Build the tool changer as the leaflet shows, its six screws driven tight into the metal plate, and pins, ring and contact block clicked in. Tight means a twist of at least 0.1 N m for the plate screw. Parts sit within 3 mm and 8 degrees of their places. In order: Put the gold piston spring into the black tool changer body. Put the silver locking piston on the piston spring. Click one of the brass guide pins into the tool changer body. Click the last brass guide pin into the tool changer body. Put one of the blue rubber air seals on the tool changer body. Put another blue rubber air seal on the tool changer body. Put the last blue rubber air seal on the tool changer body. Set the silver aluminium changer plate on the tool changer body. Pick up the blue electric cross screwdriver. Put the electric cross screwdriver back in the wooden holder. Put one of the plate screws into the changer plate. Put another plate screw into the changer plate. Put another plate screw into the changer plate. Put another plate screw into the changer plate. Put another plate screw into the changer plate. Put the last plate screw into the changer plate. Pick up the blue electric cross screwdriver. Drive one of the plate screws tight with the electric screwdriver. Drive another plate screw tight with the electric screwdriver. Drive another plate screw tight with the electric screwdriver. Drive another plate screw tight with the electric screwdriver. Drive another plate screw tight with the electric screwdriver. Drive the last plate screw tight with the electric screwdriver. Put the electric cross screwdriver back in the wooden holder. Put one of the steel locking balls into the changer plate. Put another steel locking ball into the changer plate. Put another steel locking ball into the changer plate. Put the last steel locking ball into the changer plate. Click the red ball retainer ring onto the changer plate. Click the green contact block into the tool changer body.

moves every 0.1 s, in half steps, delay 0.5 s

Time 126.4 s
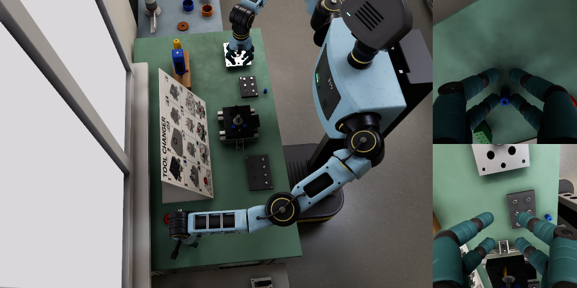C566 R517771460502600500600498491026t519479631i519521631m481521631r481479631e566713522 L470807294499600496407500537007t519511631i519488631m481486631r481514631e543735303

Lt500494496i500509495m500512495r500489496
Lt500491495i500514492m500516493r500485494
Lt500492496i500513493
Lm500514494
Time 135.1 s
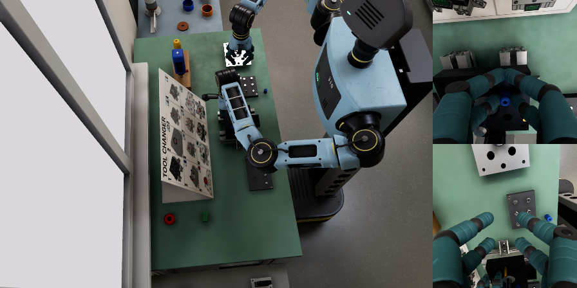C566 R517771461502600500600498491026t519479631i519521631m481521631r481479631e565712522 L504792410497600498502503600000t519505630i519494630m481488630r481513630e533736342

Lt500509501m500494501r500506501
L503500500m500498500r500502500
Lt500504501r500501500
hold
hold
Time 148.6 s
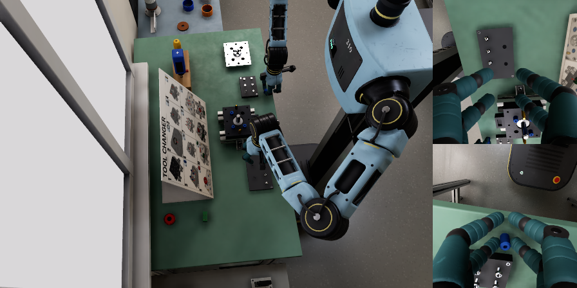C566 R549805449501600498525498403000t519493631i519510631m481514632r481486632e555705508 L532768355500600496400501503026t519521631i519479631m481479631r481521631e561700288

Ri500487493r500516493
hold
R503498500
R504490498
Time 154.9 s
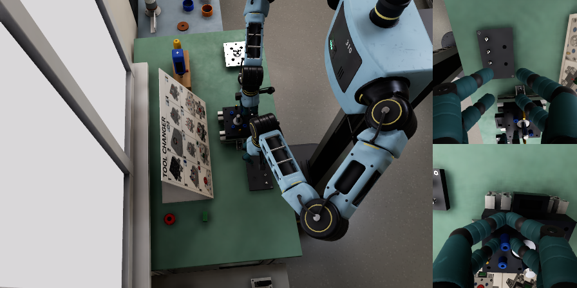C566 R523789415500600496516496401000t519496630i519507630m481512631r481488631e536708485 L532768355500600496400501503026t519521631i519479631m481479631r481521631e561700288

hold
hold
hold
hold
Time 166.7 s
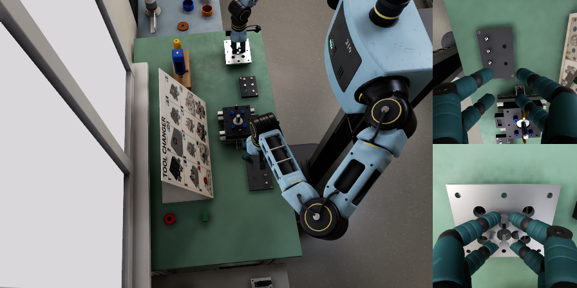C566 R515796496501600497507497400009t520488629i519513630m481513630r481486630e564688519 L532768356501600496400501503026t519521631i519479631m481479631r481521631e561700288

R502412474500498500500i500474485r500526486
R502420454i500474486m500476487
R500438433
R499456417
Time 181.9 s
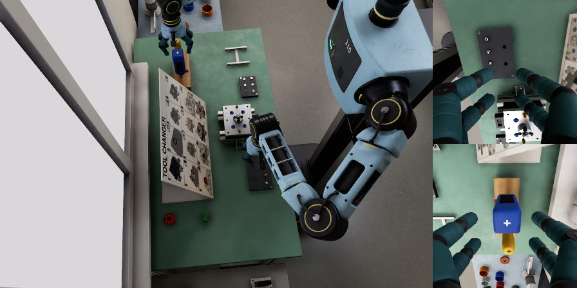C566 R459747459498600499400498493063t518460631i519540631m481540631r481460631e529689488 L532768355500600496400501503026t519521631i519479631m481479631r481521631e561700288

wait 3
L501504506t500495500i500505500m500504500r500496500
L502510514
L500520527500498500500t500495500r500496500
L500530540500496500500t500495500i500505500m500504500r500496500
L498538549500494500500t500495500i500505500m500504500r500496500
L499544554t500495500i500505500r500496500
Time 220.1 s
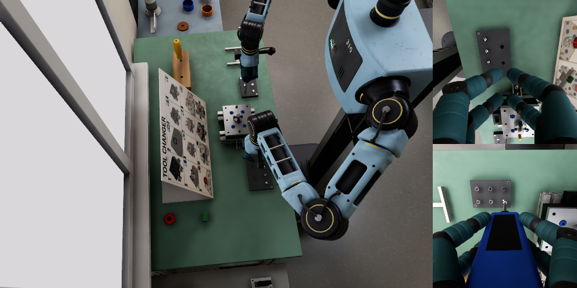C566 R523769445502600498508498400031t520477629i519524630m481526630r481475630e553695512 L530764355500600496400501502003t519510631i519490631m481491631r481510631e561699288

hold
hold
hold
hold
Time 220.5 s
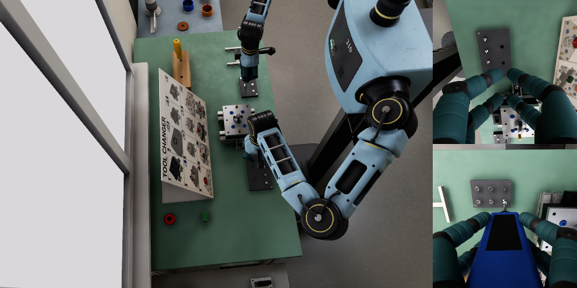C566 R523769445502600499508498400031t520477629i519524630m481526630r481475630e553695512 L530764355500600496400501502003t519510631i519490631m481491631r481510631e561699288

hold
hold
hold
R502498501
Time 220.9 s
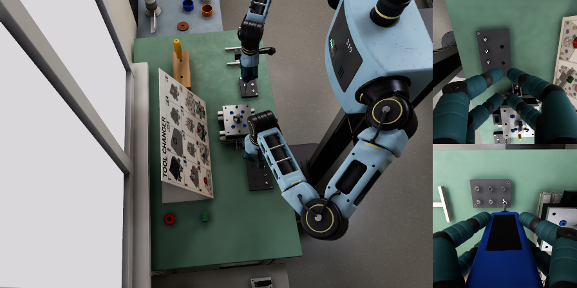C566 R523769445502600499508498400031t520477629i519524630m481526630r481475630e553695512 L530764355500600496400501502003t519510631i519490631m481491631r481510631e561699288

hold
hold
hold
hold
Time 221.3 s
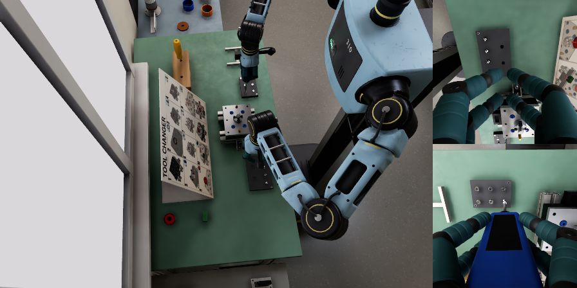C566 R523769445502600499508499400031t520477629i519524630m481526630r481475630e553695512 L530764355500600496400501502003t519510631i519490631m481491631r481510631e561699288

hold
R503498500
hold
hold
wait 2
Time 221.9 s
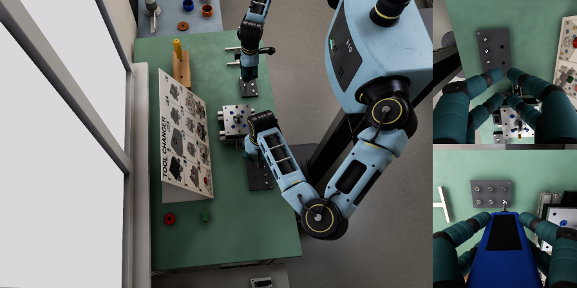C566 R523769445502600498508498400031t520477629i519524630m481526630r481475630e553695512 L530764355500600496400501502003t519510631i519490631m481491631r481510631e561699287

hold
hold
hold
hold
hold
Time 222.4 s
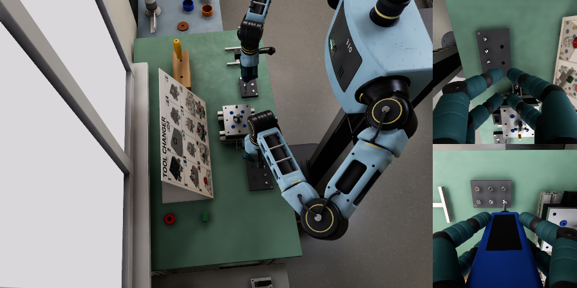C566 R523769445502600498508498400031t520477629i519524630m481526630r481475630e553695512 L530764355500600496400501502003t519510631i519490631m481491631r481510631e561699287

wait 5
R503496500
hold
hold
hold
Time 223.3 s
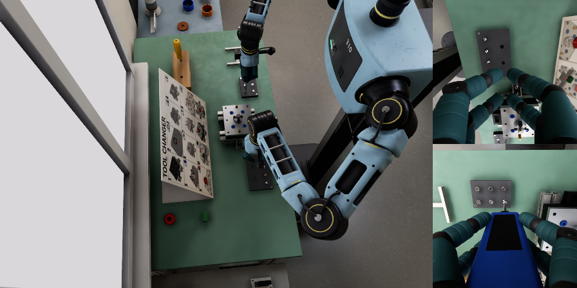C566 R523769445502600498508498400031t520477629i519524630m481526630r481475630e553695512 L530764355500600496400501502003t519510631i519490631m481491631r481510631e561699288

hold
hold
R503498500
hold
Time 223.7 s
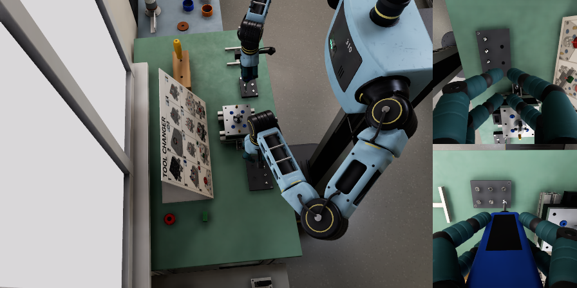C566 R523769445502600498508498400031t520477629i519524630m481526630r481475630e553695512 L530764355500600496400501502003t519510631i519490631m481491631r481510631e561699288

hold
hold
hold
hold
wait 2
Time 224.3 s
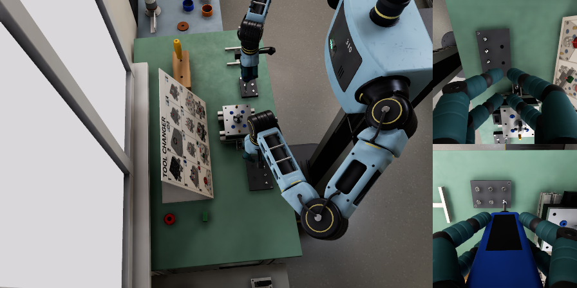C566 R523769445502600498508498400031t520477629i519524630m481526630r481475630e553695512 L530764355500600496400501502003t519510631i519490631m481491631r481510631e561699287

hold
hold
hold
R503494500
hold
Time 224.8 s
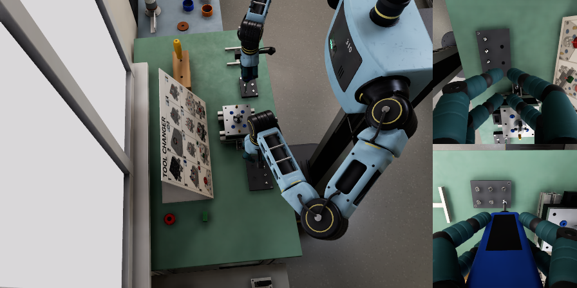C566 R523769445502600498508498400031t520477629i519524630m481526630r481475630e553695512 L530764355500600496400501502003t519510631i519490631m481491631r481510631e561699287

R501492498
R501492498
R503492500
R503492500
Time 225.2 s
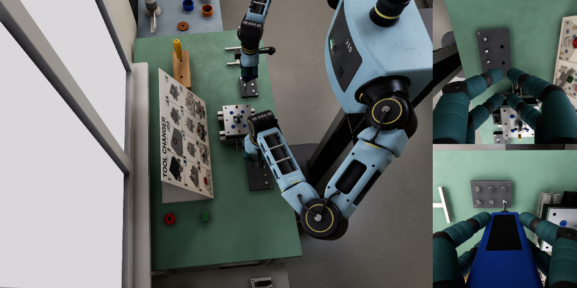C566 R523769445502600498508498400031t520477629i519524630m481526630r481475630e553695512 L530764355500600496400501502003t519510631i519490631m481491631r481510631e561699287

R502492501
hold
R503492500
hold
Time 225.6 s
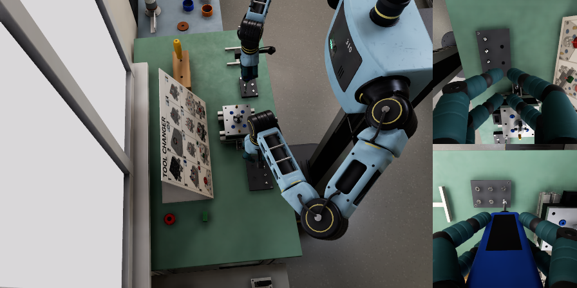C566 R523768445502600498508498400031t520477629i519524630m481526630r481475630e553694512 L530764355500600496400501502003t519510631i519490631m481491631r481510631e561699287

R503492500
R503492500
R501492498
R501492498
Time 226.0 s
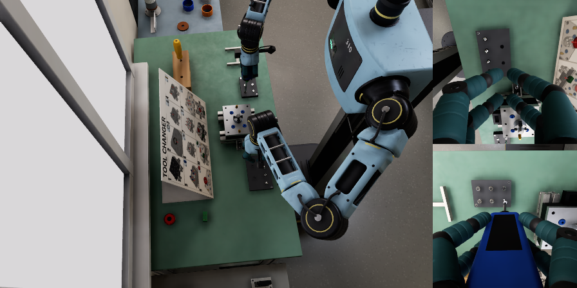C566 R523767445502600498508498400031t520477629i519524630m481526630r481475630e554694512 L530764355500600496400501502003t519510631i519490631m481491631r481510631e561699287

R501492498
R503492500
R503492500
hold
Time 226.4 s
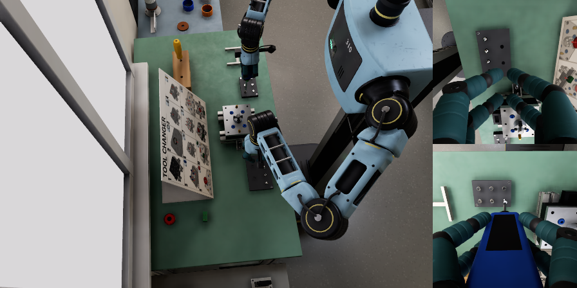C566 R523767445502600498508498400031t520477629i519524630m481526630r481475630e554694512 L530764355500600496400501502003t519510631i519490631m481491631r481510631e561699287

R503492500
R503492500
R503492500
R503492500
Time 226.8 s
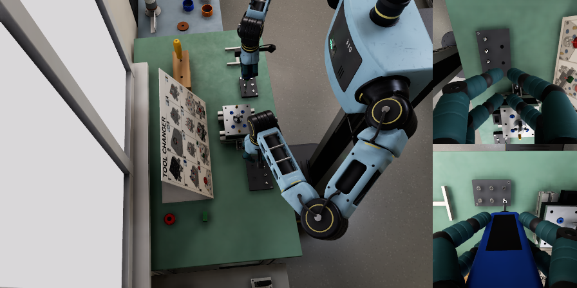C566 R523766445502600498508498400031t520477629i519524630m481526630r481475630e554693512 L530764355500600496400501502003t519510631i519490631m481491631r481510631e561699287

hold
hold
hold
hold
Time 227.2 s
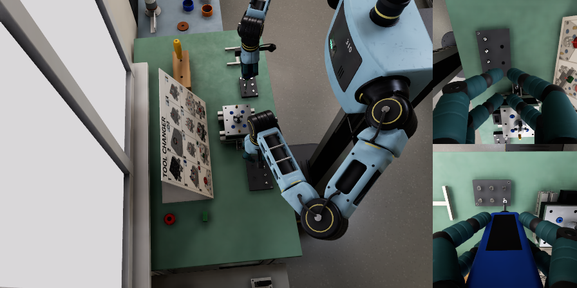C566 R523765445502600498508498400031t520477629i519524630m481526630r481475630e554693513 L530764355500600496400501502003t519510631i519490631m481491631r481510631e561699287

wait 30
R503496500
R503492500
R503488500
R501486498
R500488500
R502488501
R502488501
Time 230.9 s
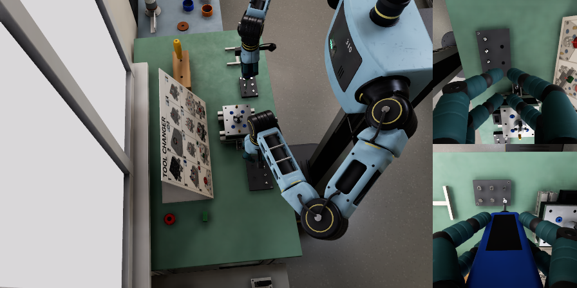C566 R523764445502600498508498400031t520477629i519524630m481526630r481475630e554693513 L530764355500600496400501502003t519510631i519490631m481491631r481510631e561699287

R503488500
R503488500
R503488500
R503488500
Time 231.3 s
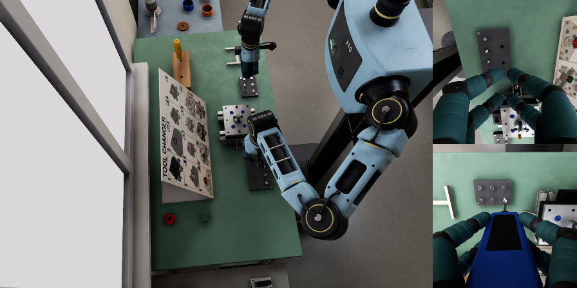C566 R523762446502600498508498400031t520477629i519524630m481526630r481475630e554692513 L530764355500600496400501502003t519510631i519490631m481491631r481510631e561699287

R503488500
R503490500
R503492500
hold
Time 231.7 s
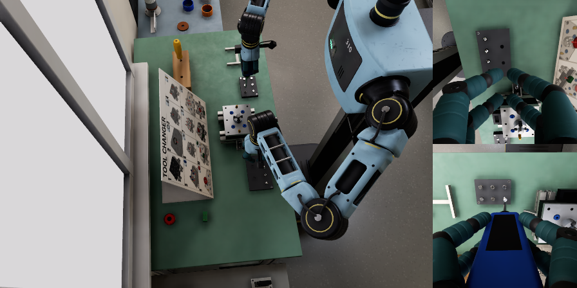C566 R523761446502600498508498400031t520477629i519524630m481526630r481475630e554692513 L530764355500600496400501502003t519510631i519490631m481491631r481510631e561699287

hold
hold
hold
hold
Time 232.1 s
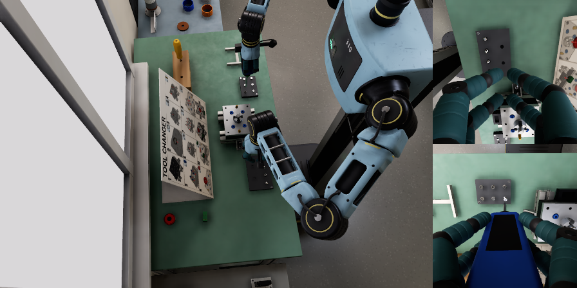C566 R523760446502600498508498400031t520477629i519524630m481526630r481475630e554691513 L530764355500600496400501502003t519510631i519490631m481491631r481510631e561699288

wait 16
R501498498
R501502498
R501504498
R501504498
R501504498
R503506500
R503506500
R506506499
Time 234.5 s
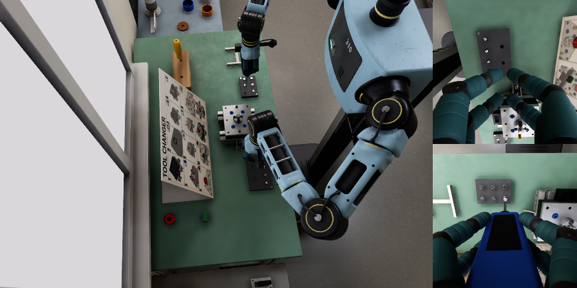C566 R523760445502600498508498400031t520477629i519524630m481526630r481475630e554691513 L530764355500600496400501502003t519510631i519490631m481491631r481510631e561699287

R504506498
R504506498
R503506500
R503506500
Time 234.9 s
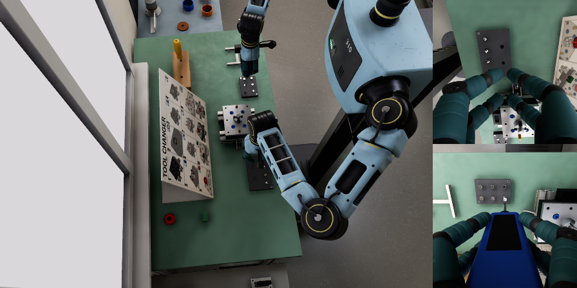C566 R523761445502600498508498400031t520477629i519524630m481526630r481475630e554692513 L530764355500600496400501502003t519510631i519490631m481491631r481510631e561699287

R503506500
R501504498
R503504500
R503506500
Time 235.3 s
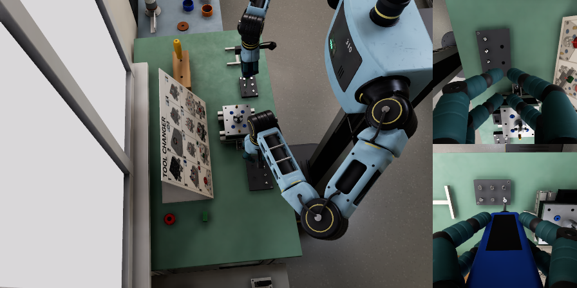C566 R523763445502600499508498400031t520477629i519524630m481526630r481475630e554693513 L530764355500600496400501502003t519510631i519490631m481491631r481510631e561699287

R503506500
R501506498
R501506498
R503506500
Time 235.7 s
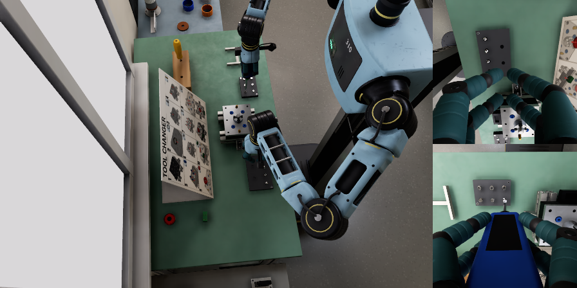C566 R523764445502600498508498400031t520477629i519524630m481526630r481475630e554693513 L530764355500600496400501502003t519510631i519490631m481491631r481510631e561699287

R503506500
R504506498
R502506497
R502506497
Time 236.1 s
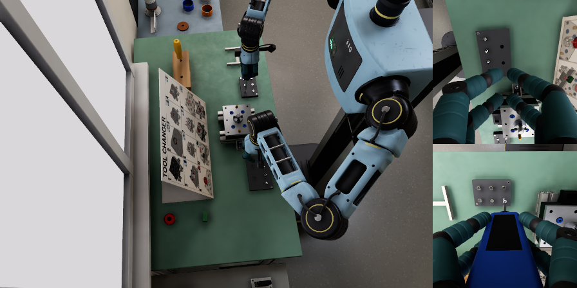C566 R523766445502600498508498400031t520477629i519524630m481526630r481475630e554694512 L530764355500600496400501502003t519510631i519490631m481491631r481510631e561699287

hold
hold
hold
hold
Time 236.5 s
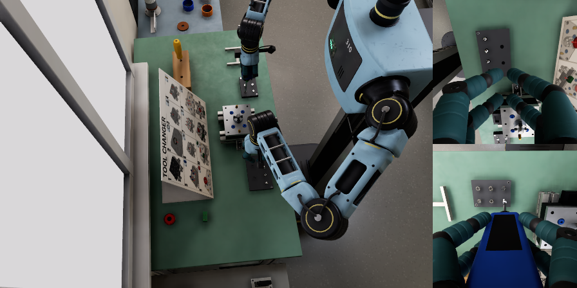C566 R523768445502600498508498400031t520477629i519524630m481526630r481475630e553695512 L530764355500600496400501502003t519510631i519490631m481491631r481510631e561699287

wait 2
R503498500
R503500500
hold
R503500500
R503500500
R503502500
hold
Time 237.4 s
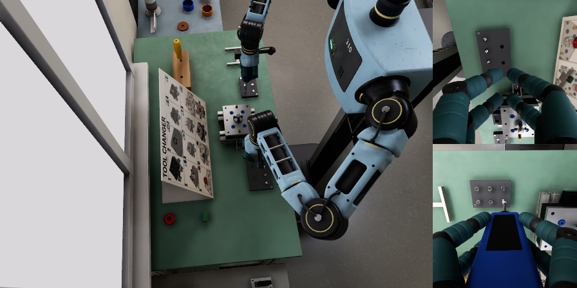C566 R523769445502600498508498400030t520477629i519524630m481526630r481475630e553695512 L530764355500600496400501502003t519510631i519490631m481491631r481510631e561699287

hold
R503496500
hold
hold
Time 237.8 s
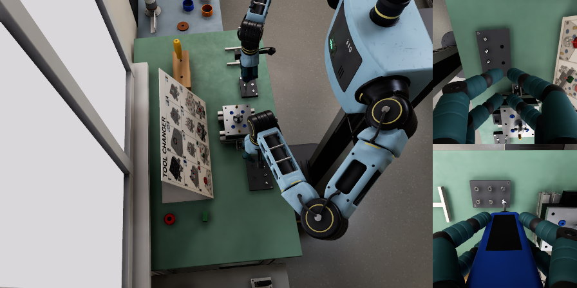C566 R523769445502600498508498400030t520477629i519524630m481526630r481475630e553695512 L530764355500600496400501502003t519510631i519490631m481491631r481510631e561699287

hold
hold
hold
R501496498
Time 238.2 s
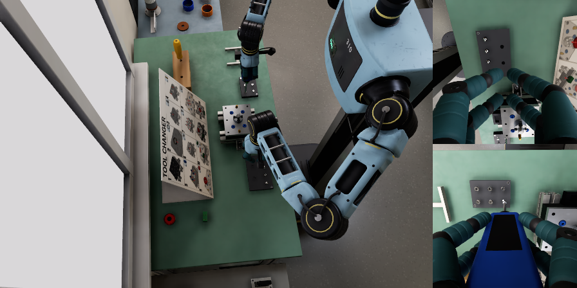C566 R523769445502600499508498400030t520477629i519524630m481526630r481475630e553695512 L530764355500600496400501502003t519510631i519490631m481491631r481510631e561699288

R501494498
R501492498
R503492500
R503494502
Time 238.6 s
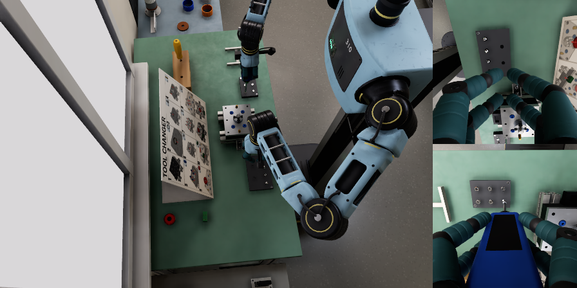C566 R523769445502600498508498400030t520477629i519524630m481526630r481475630e553695512 L530764355500600496400501502003t519510631i519490631m481491631r481510631e561699287

hold
R505498504
hold
hold
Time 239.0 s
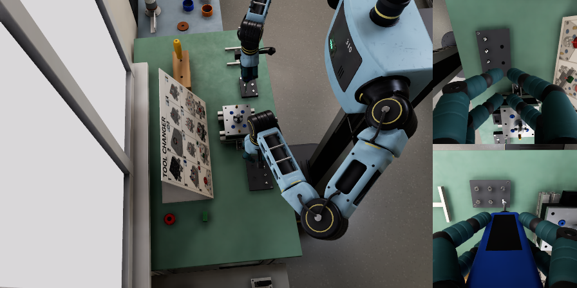C566 R523768445502600498508498400030t520477629i519524630m481526630r481475630e553695512 L530764355500600496400501502003t519510631i519490631m481491631r481510631e561699287

hold
hold
hold
hold
